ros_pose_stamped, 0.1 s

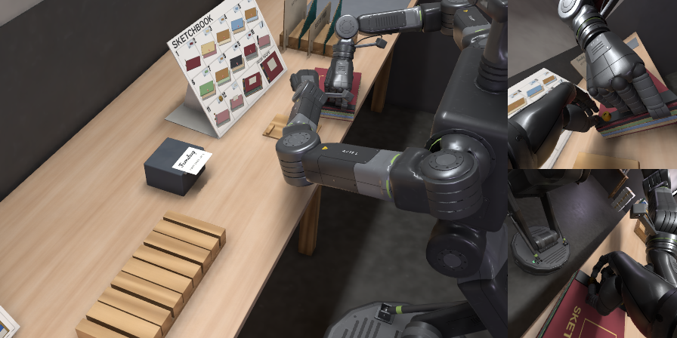R 373 -333 39, -1 0 -100, -24 97 0, 3, tips 16 34 106, 20 60 107, 6 43 65, -10 41 58, -23 41 52. L 474 -318 62, 21 -45 -87, -36 79 -50, 3, tips 15 -38 125, 21 -56 126, 4 -56 125, -12 -57 122, -27 -59 109. Base. Camera 5 1027 1016, 33 -68 -66, -90 -43 0
right_pose: {position: {x: 0.3733, y: -0.3332, z: 0.0394}, orientation: {x: 0.121, y: -0.993, z: -0.001, w: 0.004}}
right_gripper: {position: 0.0028}
right_thumb: {thumb_x: 0.0156, thumb_y: 0.0338, thumb_z: 0.1060}
right_index: {index_x: 0.0201, index_y: 0.0600, index_z: 0.1072}
right_middle: {middle_x: 0.0064, middle_y: 0.0432, middle_z: 0.0646}
right_ring: {ring_x: -0.0101, ring_y: 0.0406, ring_z: 0.0579}
right_little: {little_x: -0.0229, little_y: 0.0410, little_z: 0.0524}
left_pose: {position: {x: 0.4736, y: -0.3177, z: 0.0619}, orientation: {x: -0.208, y: 0.943, z: -0.253, w: 0.056}}
left_gripper: {position: 0.0034}
left_thumb: {thumb_x: 0.0151, thumb_y: -0.0378, thumb_z: 0.1248}
left_index: {index_x: 0.0208, index_y: -0.0561, index_z: 0.1257}
left_middle: {middle_x: 0.0040, middle_y: -0.0563, middle_z: 0.1253}
left_ring: {ring_x: -0.0121, ring_y: -0.0574, ring_z: 0.1218}
left_little: {little_x: -0.0273, little_y: -0.0589, little_z: 0.1094}
base: {forward: 0.0000, left: 0.0000, turn_left: 0.000}

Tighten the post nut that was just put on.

right_pose: {position: {x: 0.3730, y: -0.3335, z: 0.0382}, orientation: {x: -0.017, y: -1.000, z: 0.000, w: 0.004}}
right_gripper: {position: 0.0000}
right_thumb: {thumb_x: 0.0197, thumb_y: 0.0497, thumb_z: 0.0976}
right_index: {index_x: 0.0212, index_y: 0.0455, index_z: 0.0986}
right_middle: {middle_x: 0.0063, middle_y: 0.0437, middle_z: 0.0639}
right_ring: {ring_x: -0.0102, ring_y: 0.0411, ring_z: 0.0571}
right_little: {little_x: -0.0219, little_y: 0.0413, little_z: 0.0515}
left_pose: {position: {x: 0.4739, y: -0.3179, z: 0.0581}, orientation: {x: -0.208, y: 0.943, z: -0.252, w: 0.056}}
left_gripper: {position: 0.0085}
left_thumb: {thumb_x: 0.0153, thumb_y: -0.0328, thumb_z: 0.1261}
left_index: {index_x: 0.0208, index_y: -0.0565, index_z: 0.1255}
left_middle: {middle_x: 0.0040, middle_y: -0.0562, middle_z: 0.1254}
left_ring: {ring_x: -0.0121, ring_y: -0.0573, ring_z: 0.1218}
left_little: {little_x: -0.0274, little_y: -0.0591, little_z: 0.1094}
